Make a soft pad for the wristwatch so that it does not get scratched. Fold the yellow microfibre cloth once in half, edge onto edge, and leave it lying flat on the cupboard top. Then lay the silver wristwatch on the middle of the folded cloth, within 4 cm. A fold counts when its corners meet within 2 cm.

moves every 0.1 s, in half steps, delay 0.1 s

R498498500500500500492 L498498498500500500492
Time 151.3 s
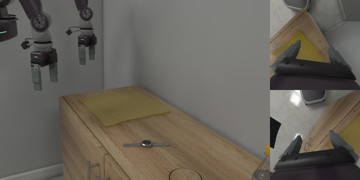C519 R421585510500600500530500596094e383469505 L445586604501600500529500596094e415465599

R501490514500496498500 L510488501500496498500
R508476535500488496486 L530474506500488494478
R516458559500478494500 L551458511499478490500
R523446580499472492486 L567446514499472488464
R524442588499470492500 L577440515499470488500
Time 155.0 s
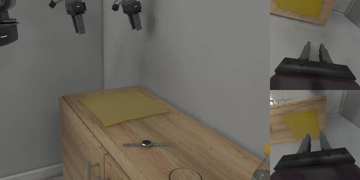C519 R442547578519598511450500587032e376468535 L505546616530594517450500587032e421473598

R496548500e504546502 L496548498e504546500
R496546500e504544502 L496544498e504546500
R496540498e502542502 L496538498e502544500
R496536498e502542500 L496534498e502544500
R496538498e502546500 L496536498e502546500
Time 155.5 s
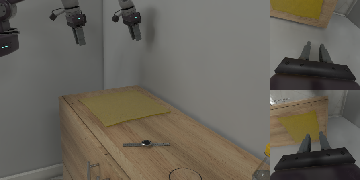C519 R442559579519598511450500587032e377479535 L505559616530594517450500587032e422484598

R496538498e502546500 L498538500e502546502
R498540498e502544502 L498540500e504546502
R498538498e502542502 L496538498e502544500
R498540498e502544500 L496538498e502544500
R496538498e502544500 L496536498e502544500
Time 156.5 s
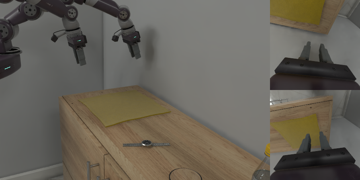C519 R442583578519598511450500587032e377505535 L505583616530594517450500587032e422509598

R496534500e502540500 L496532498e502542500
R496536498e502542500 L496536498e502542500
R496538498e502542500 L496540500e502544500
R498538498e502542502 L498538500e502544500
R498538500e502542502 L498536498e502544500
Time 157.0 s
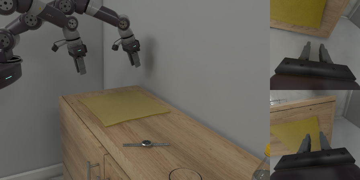C519 R442593578519598511450500587032e377513535 L505592616530594517450500587032e422518598

R498536500e502542500 L496534498e502542500
R496536498e500542500 L496536498e502542500
R496538498e502542500 L496536500e502544500
R498540498e502544500 L498538500e502546500
R498540500e502546500 L498538500e502546500
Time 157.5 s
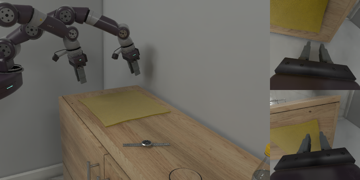C519 R442604578519598511450500587032e377524535 L505603616530594517450500587032e422529598

R498534500e500542500 L498534498e502542500
R496526498e500538500 L496526498e500538500
R496518498e500528500 L496518498e500530500
R498510498e502516500 L496510498e502518500
R498502500
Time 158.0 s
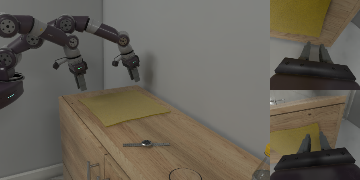C519 R442612578519598511450500587032e376534535 L505611616530594517450500587032e421539598

hold
L498498500
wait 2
R498508498 L496508500
R496532500 L496532500
R496550500 L498550502
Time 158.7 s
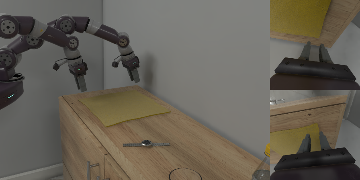C519 R442615579519598511450500587032e377536535 L505615616530594517450500587032e422541598

R496556500 L500554504
R496548500 L498548502
R496534500 L498534500
R498522500 L498522500
R498512500500500500497 L498512500500500500497
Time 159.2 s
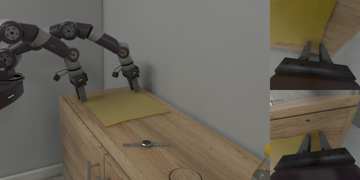C519 R442626579519598511450500587032e379540537 L505625617530594517450500587032e424545598

R498510500500500500508
R498508500 L498510502
hold
R498508498 L498508500
R498506498
hold
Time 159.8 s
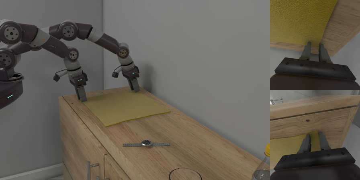C519 R441626579520598510450501587030e379541537 L505625617530594517450501587029e424546599

L496506500
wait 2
R498506498502500502490 L498506500502500500490
R498506496502500502490 L498506498502500502490
R498506498500500500490 L498508498502500502490
R498506496500500500490 L498506498500500500491
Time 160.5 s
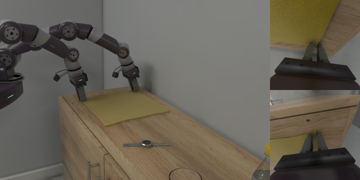C519 R442626579519598511450501587011e379541537 L506625617530594517450500587012e424546598

R498506496500500500495 L498506498500500502494
R498506496500500502495 L498506498500500502495
R498506496
L498508498
R498506496
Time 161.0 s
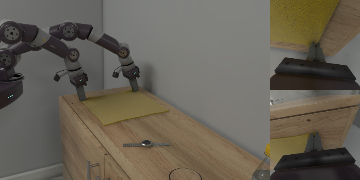C519 R442626578519598511450500587004e379541537 L506625616530594517450501587005e425547598

R498506496500500500490 L498508498502500500490
hold
hold
R498484498 L496484500498500502500
R498458500498502500500 L494458504
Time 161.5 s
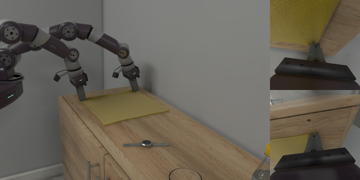C519 R442625578519598511450500587004e379541536 L506625616530594517450500587004e425546598

R493424510500502494500 L491424509496502496500
R489398515503500486500 L485396513495504490500
R487388515503498484500 L483384513495506488500
R493390510503500486500 L490388507495506490500
R508398493503500488500 L503400492495504490500
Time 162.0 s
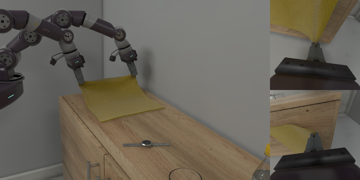C519 R440602581528595512450504587004e372530534 L504602619537592512453507588003e417533600

R520416469503500492500 L518416471495504490500
R534462442500500500500 L532460442497506490500
R545510421498500506500 L541508420499508492500
R547546417497500508500 L546542415501508492500
R543560421497502508500 L545556419499506490500
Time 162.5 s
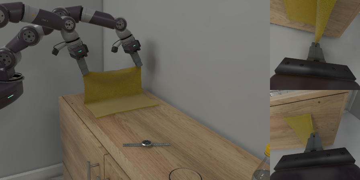C519 R449591568529595513450504587004e372524527 L511591606544589507459513590003e416531596

R539564424498502506500 L541562424497506490500
R537564426498500504500 L537562428499506490500
R530556438500500502500 L532554440499504492500
R521544453500500502500 L523542453498504494500
R510524475 L512524475
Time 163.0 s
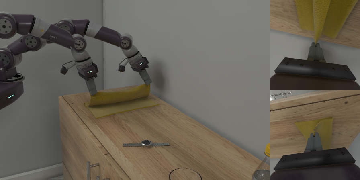C519 R460608549524596512451502587004e382532520 L522607588550586505463517592003e424543587

hold
hold
hold
hold
hold
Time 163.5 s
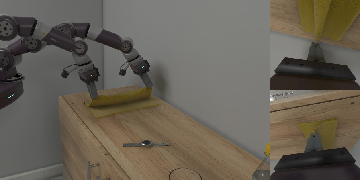C519 R460610547524596511451502587004e384534519 L523609586551586504464517592003e425546586

R505516482502500500500 L507516482498502496500
R512534467502500502500 L514532467498502494500
R519544457502500502500 L521542457498502494500
R519544457 L521542457498502494500
R512536465502500500500 L516534465498502494500
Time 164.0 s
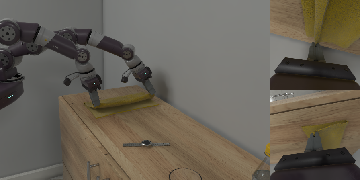C519 R464619539523597513451500587004e388539516 L527618578554584502466519592003e428555582

R506524476 L512520475
R501512486 L503508486498502498500
R500502494500500500532 L500500494498502498533
L498496498500500498500
R498496498 L498496498
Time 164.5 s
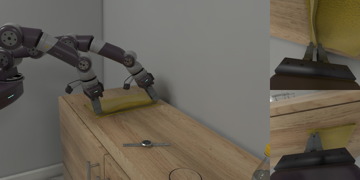C519 R466623536523596514450499587018e390541514 L529621574556583501467521592033e429559581

hold
R498496498
hold
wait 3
R498472498498500500500 L496486498
R500448494498502500500 L494472496
